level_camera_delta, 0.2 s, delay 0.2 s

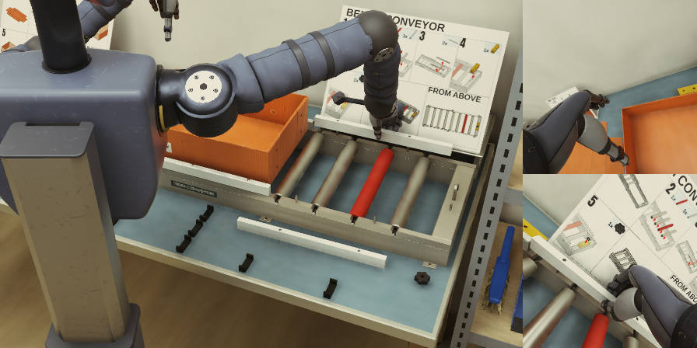R 283 1021 1463, 7 99 14, 30 -16 94, 7, tips 15 35 124, 20 58 125, 5 57 125, -12 56 121, -27 52 109. L -236 758 1553, 0 100 0, -3 0 -100, 96, tips 15 12 123, 21 -106 124, 4 -106 125, -13 -107 122, -28 -104 102. Base. Camera 1132, -1 62 79, 100 2 0

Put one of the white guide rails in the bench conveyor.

R500505500500500500493t501539479i500473486m500488493r501496498l500501500 L500500500 B500500500
